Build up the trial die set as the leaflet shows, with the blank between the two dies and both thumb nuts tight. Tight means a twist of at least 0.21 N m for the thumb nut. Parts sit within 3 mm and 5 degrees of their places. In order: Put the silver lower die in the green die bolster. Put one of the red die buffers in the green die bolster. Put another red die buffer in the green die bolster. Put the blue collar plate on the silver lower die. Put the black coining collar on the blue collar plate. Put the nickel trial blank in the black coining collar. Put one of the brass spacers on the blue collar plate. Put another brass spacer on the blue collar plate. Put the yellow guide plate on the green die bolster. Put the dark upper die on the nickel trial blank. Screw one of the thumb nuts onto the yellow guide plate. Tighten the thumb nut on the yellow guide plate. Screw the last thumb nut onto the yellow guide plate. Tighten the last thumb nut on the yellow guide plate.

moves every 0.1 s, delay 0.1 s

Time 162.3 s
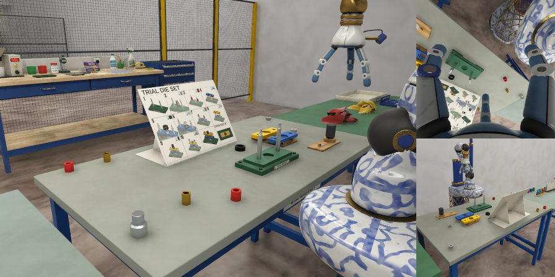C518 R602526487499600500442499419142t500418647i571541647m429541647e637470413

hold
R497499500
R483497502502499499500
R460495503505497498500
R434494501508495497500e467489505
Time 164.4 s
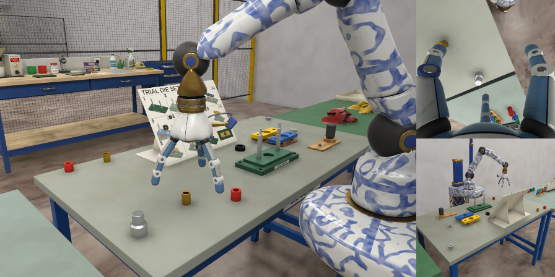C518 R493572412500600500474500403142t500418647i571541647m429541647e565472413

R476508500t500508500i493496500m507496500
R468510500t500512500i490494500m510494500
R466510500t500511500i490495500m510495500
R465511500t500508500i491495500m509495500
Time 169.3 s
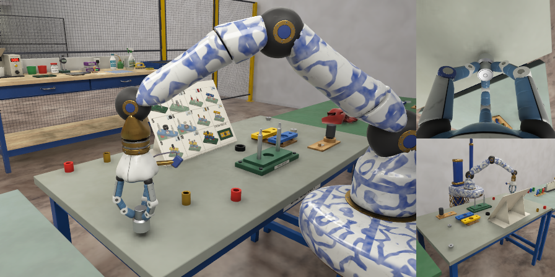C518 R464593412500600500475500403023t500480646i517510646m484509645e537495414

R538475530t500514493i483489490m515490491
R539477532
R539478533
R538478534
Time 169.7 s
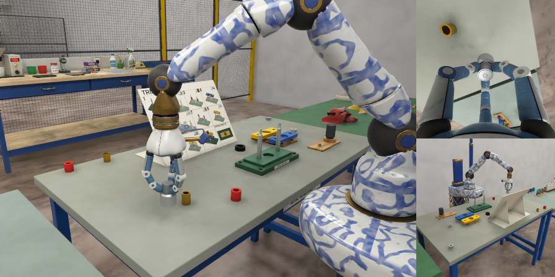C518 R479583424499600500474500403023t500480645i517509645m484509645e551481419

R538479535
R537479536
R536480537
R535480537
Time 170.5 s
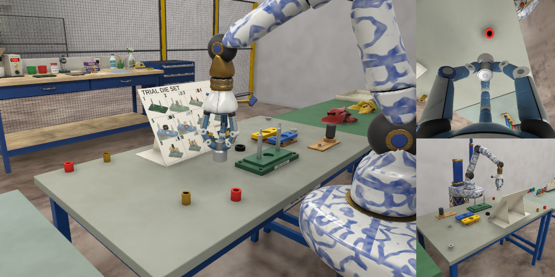C518 R511567456499600500474500403022t500480645i517509645m484509645e578468425

R533483540
R533483542
R532485542
R531486543
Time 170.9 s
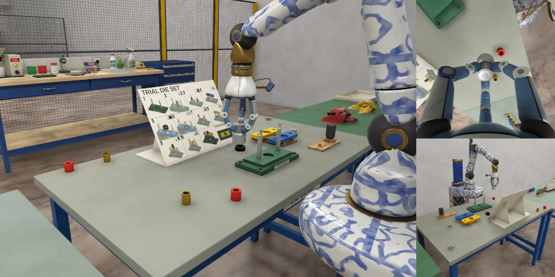C518 R528559476499600500474499403022t500480645i516509645m484509645e586466427

R530488543500500499500
R530489544
R529492545
R529495545e493506518
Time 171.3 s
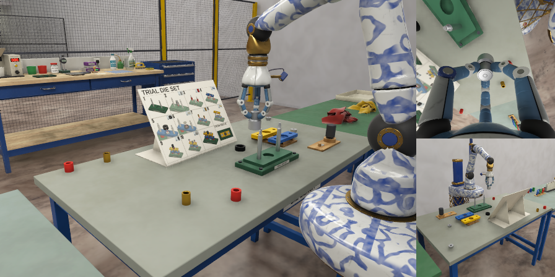C518 R540554493500600499475499403022t500480645i516509645m484509645e586467431

R528501546i485489491
R525507545
R523517542
R519528538
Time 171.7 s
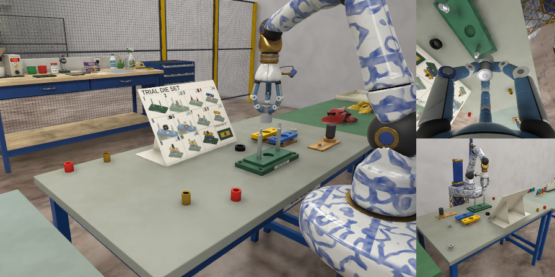C518 R552555514500600499475499403022t500480646i517509645m484509645e583471442

R513538528
R508543519
R504538509
R501528503
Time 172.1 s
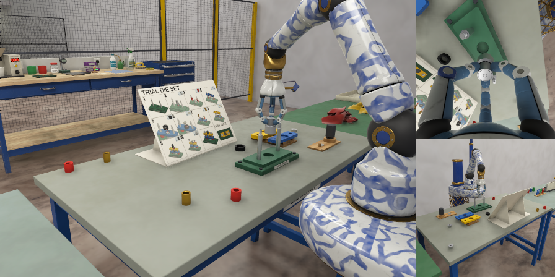C518 R558571527500600499475499403022t500480646i517509645m484509645e579478455

R500515499m514489491
hold
hold
hold
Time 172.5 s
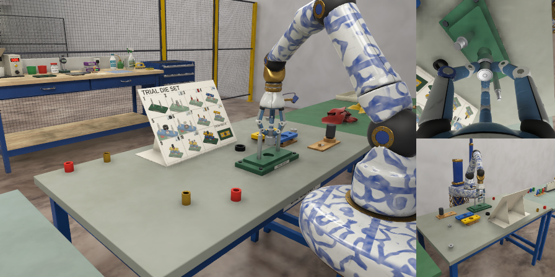C518 R559579528500600500475500403022t500480646i517509645m484509645e578480457

R499511501501500501500
R499523501
R499526501501500501500
R499521500e494507506
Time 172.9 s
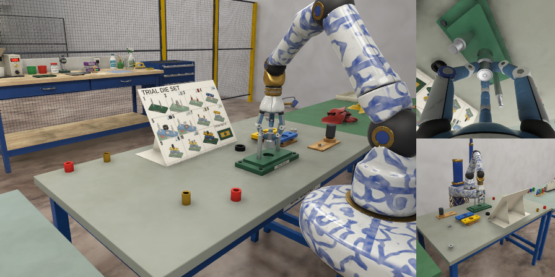C518 R559585528499600501475501403022t500480646i517509645m483509645e578481459

R500516499
R500511499
R500506499
R500501500
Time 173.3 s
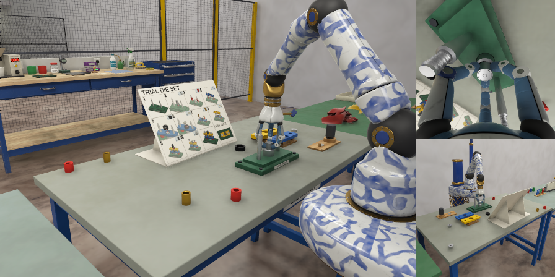C518 R559593528499600501475501403022t500480646i517508645m484509645e576484462

hold
hold
R500499500t500508497i492495496m507494496
Rt500499500i499500500m501500500
Ri501500500m499500500
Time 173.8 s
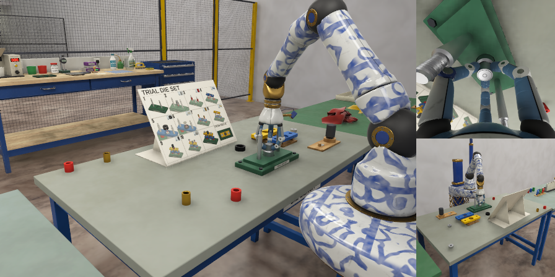C518 R559593528499600502475501403023t500479646i517508645m484509645e576484462

Rt500498500i501501500m499501500
Rt500498500i502501500m498501500
Rt500498500m498501500
Rt500493500i507505500m493504500
Rm493504500
Rm494504501
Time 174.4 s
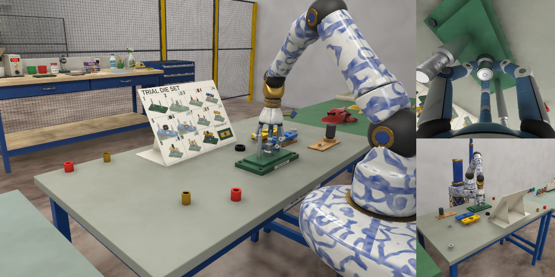C518 R558593528499600502475501403032t500475646i520511646m480511646e576484462

Ri503502501m496503501
Rt500499501
hold
Ri501501500
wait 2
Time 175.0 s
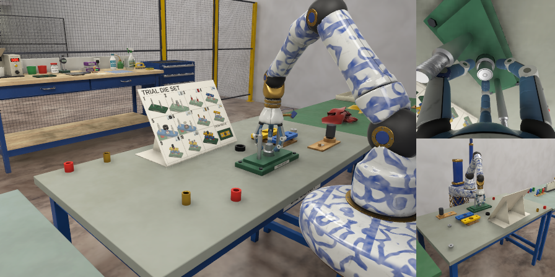C518 R559593528499600502475501403046t500469647i527515647m473515646e576484462

hold
hold
R500500500
R500501500
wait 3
R500488500
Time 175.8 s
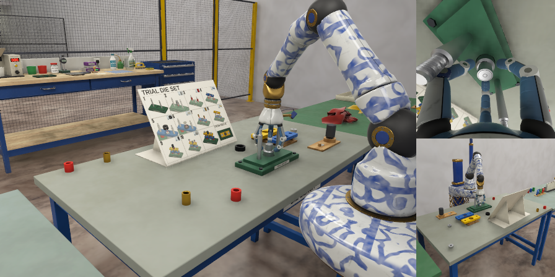C518 R559594528499600502475501403046t500469647i527516647m473515646e576485462

R499474500500501500500t500498500i502501500m498501500
R496463500500507500500t500497500m497502500
R492456500500514500500
R487456492499522500500i501501500
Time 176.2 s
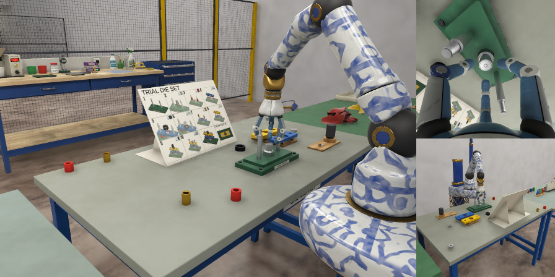C518 R558584528499600502470502405049t500468647i528516647m472516647e577481458

R484461480499529500500
R482474467499531500500
R483489458499531500500
R484501454499532500500
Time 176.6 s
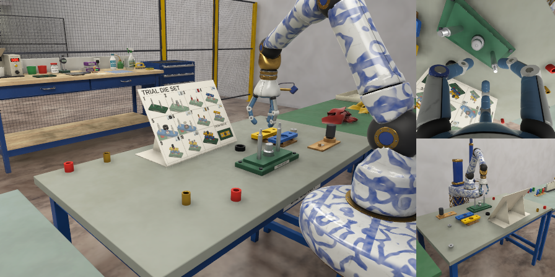C518 R551567520499600502435501424052t500466647i529517647m470517647e577475447

R484508453499532500500
R484514453499532500500
R485517454499532500500
R485518456499532500500e497496480
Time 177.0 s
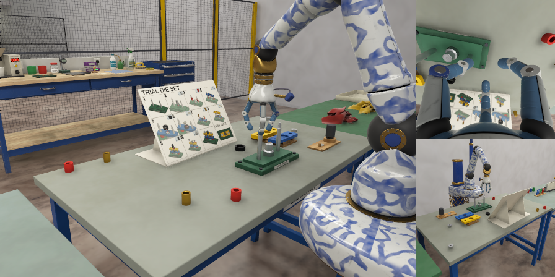C518 R544570499499600502407500463052t500466647i529517647m470517647e579470435

R484519457499531500500
R483521457499531500500
R483522458499532501500
R481522459499532501500
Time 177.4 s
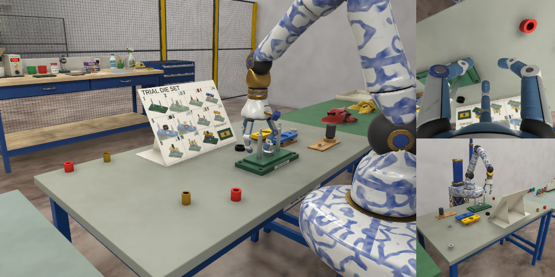C518 R537579480500600501401500511052t500466647i529517647m470517647e577468427

R480522460499532500500
R478522462499531500500
R478521465500529501500
R482518474500519501500
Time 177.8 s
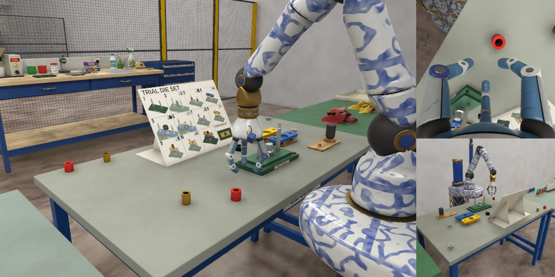C518 R528589462501600501417500556052t500466647i529517647m470517647e570470422

R487515484499508500500
R493508493499502500500
R498502498
R501500500500500501500
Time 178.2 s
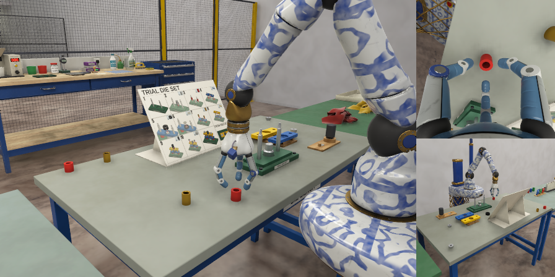C518 R522596454501600500429500570052t500466647i529517647m470517647e564473419

hold
hold
R500507501
R499515502
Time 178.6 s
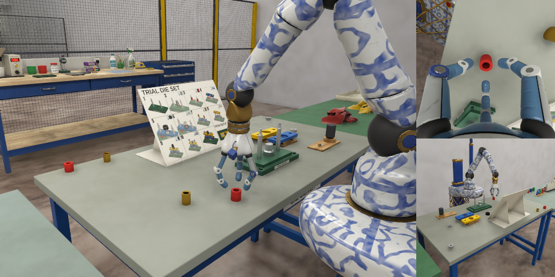C518 R522596454500600500429500570052t500466647i529517647m470517647e564473419

R499517502
R500513501
R501507500
hold
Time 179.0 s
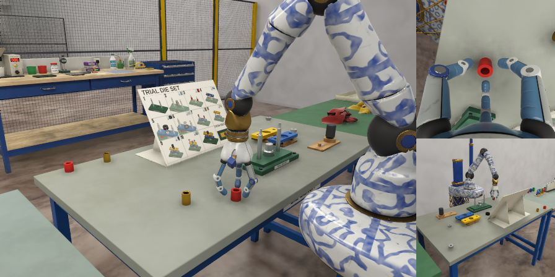C518 R522602455500600500429500570052t500466647i529517647m470517647e559476421

hold
Rt500504500i498498500m502498500
Rt500510500i493496500m507496500
Rt500513500i490494500m510494500
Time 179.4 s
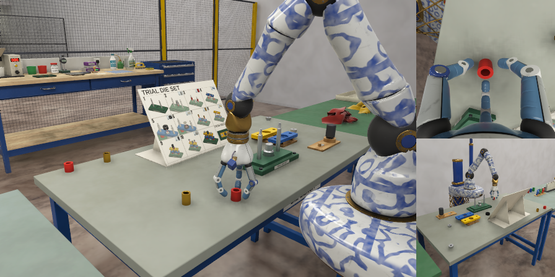C518 R522603455500600500429500570049t500468647i529516647m471517647e559476421

Rt500513500i489494500m510494500
Rt500506500i490495500m510494500
Rt500504500i495497500m505497500
Rt500504498i497498498m503499498
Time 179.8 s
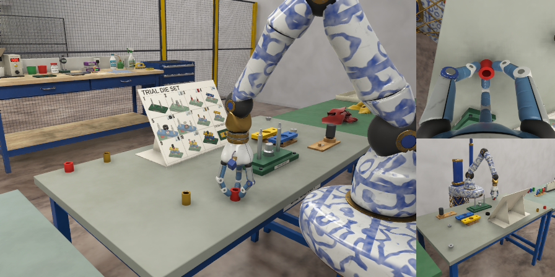C518 R522603455500600500429500570026t500480647i519511648m481511647e559476421

Rt500509496i491495495m509496495
Rt500514494i485491492m515492492
Rt500514493i483490490m516490491
Rt500513494i483490491
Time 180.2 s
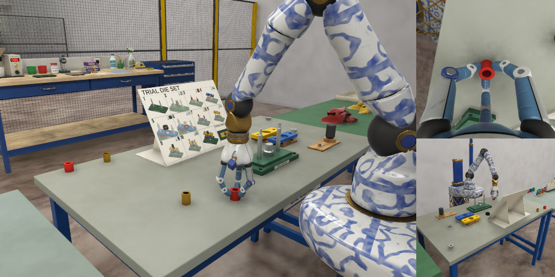C518 R522603455500600500429500570024t500483647i518511647m482511646e559476421

R500498501
R501488504
R504477509
R510470522
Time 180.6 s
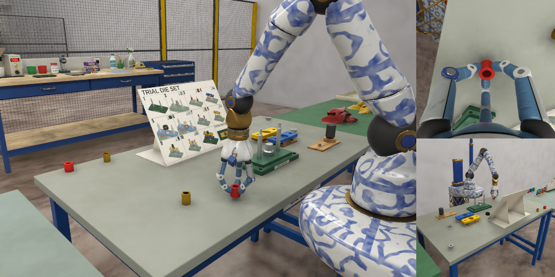C518 R522599456500600500429500570023t500483646i518511646m482511646e560475421

R514468534e518491505
R516469540
R517470541
R518471542
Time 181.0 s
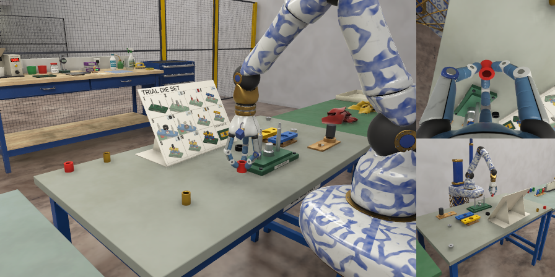C518 R529584473499600500429500570023t500483646i518511646m482511646e571470424

R518472542
R517472543
R518473543
R519474543
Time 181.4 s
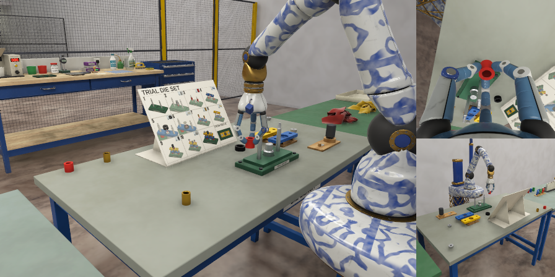C518 R536572490500600500429500570023t500483646i518511646m482511646e573470428

R519476544
R519479545
R518484544
R513496533
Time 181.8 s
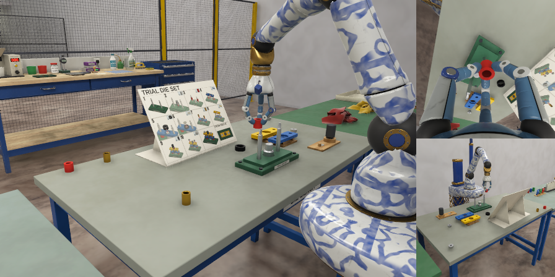C518 R545562509500600500428500570023t500483646i518511646m482511646e573472436

R508507520
R504508509
hold
hold
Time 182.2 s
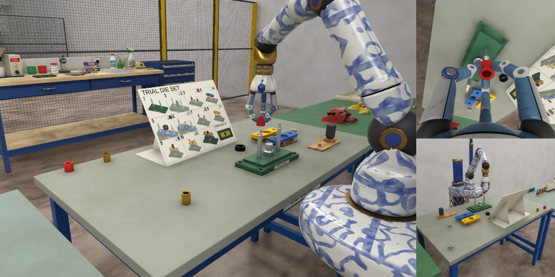C518 R548564517500600500428500570023t500483646i518511646m482510646e570476443

hold
hold
R500508500
R501516499499500500500e493505504
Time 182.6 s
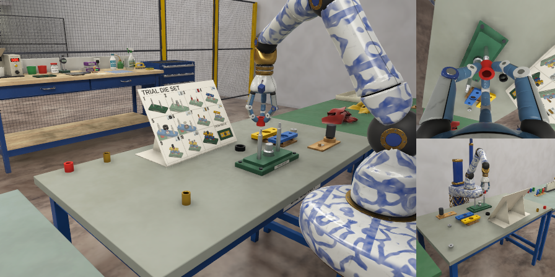C518 R548564517500600501428499570023t500483646i518511646m482510646e570475443

R501519499
R500517500
R500515500
R500516500
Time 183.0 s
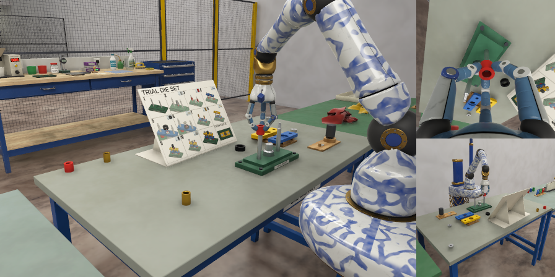C518 R548572517500600500429500570023t500483646i518511646m482510646e568477445

R500525499
R500533500m516492492
R500537500
R500536499
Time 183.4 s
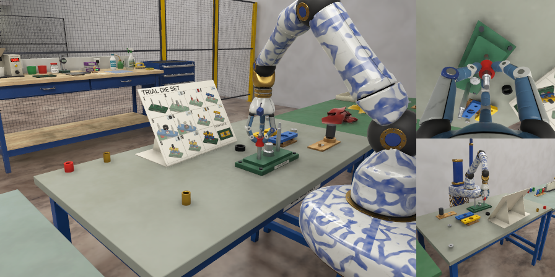C518 R548587517500600500429501570023t500483646i518510646m482511646e564482449

R500527499500500501500
R500517500
R500507499
hold
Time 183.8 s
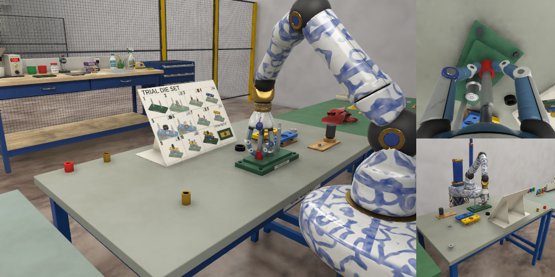C518 R548595517500600499429500570023t500483646i518510646m482511646e562485452

R500500500
R500500500
Rt500509496i487492494m512493494
Rt500503498i495497498m504498498
Rt500499500i501500500m499500500
Rt500499500i501501500m499501500
Rt500498500i502501500m499501500
Rt500498500i502501500m499501500
Rt500493500i505503500m495503500
Rt500489500i507504500m492505500
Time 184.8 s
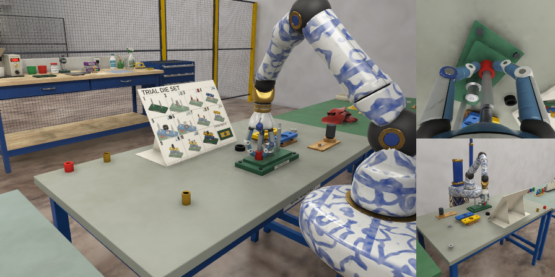C518 R548595517499600500429500570029t500480647i520512647m479512646e562485453

Rm493504500
Rm497502500
hold
Rm501499500
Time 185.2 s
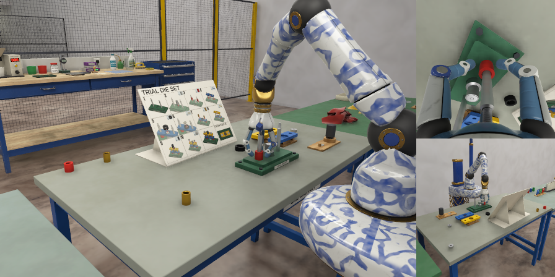C518 R548595517499600500429500570046t500469647i527516647m473516646e562485453

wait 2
R500497500
R500491500e497492499
R500483500e496483499
R500478500e499478500
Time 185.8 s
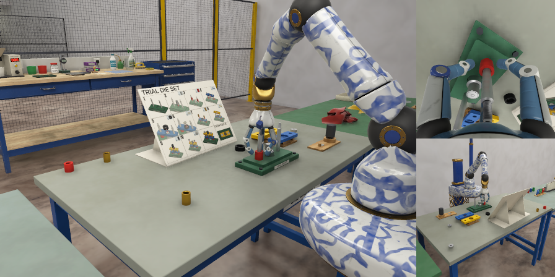C518 R548592517499600500429500570046t500469647i527516647m473515646e562484452

R500477500e501478500
R500480500e500480500
R500487500e499486501
hold
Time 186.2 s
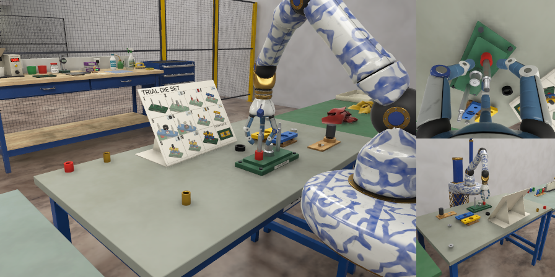C518 R548583517499600500429500570046t500469647i527516647m473515646e562474452

hold
hold
hold
hold
R500487500
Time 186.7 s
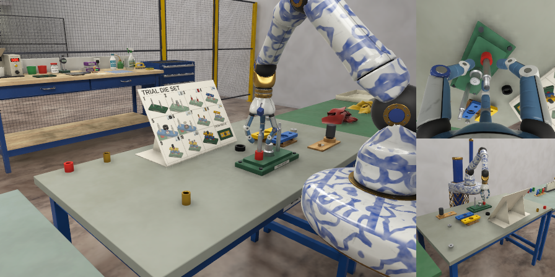C518 R548583517499600500429500570046t500469647i527516647m473515646e562473452

R500473500
R501461500
R500455500
R500461500
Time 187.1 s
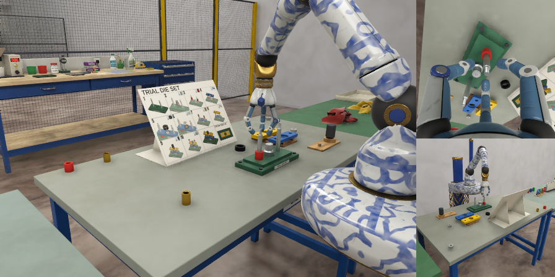C518 R548572517499600500429499570046t500469647i527516647m473515646e565469448

R501472500
R500485500
hold
hold
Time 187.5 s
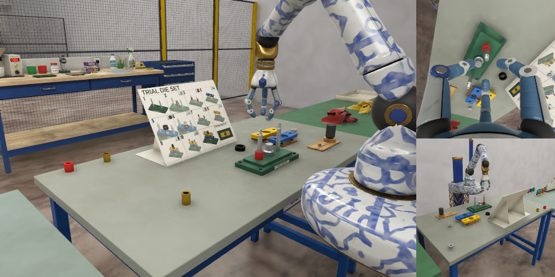C518 R548559517499600500429500570046t500469647i527516647m473515646e568465445

hold
B501500500
B506502498
B512504496
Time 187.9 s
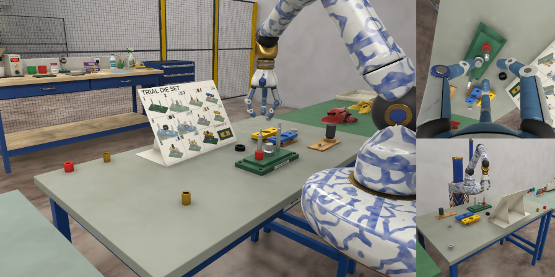C518 R548559517499600499429500570046t500469647i527516647m473515646e568465445

R498500501 B518506494
B524508492
B529509490
B534511488
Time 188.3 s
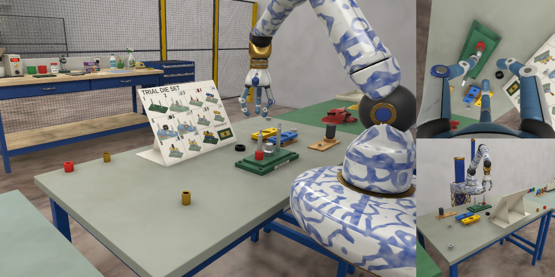C518 R543559520499600499430500571046t500469647i527516647m473515646e561465448

B537512487
B540513487
B542513486
B543514485
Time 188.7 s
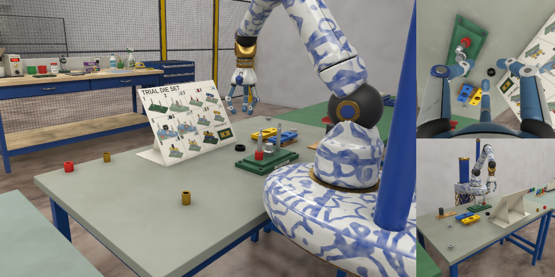C518 R531559528499600500433500574046t500469647i527516647m473515646e547465455

B543514486
B542513486
B539512487
B537512488
